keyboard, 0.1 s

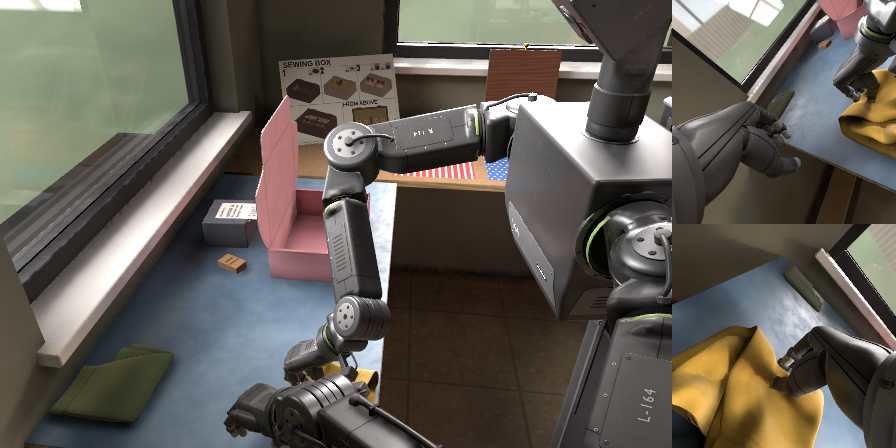R -63 734 633, 0 100 0, -98 0 20, 6, tips 12 24 105, 18 42 105, 3 45 106, -11 41 103, -23 40 92. L -104 623 470, -13 98 12, 72 18 -67, 29, tips 13 -19 104, 18 -59 106, 4 -60 105, -11 -60 102, -23 -62 92. Base. Camera 753, -1 52 85, 100 1 0

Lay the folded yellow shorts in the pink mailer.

R> a1 r3 x6 thumb 0 5 -2 index 0 -2 -1 middle 1 -2 0
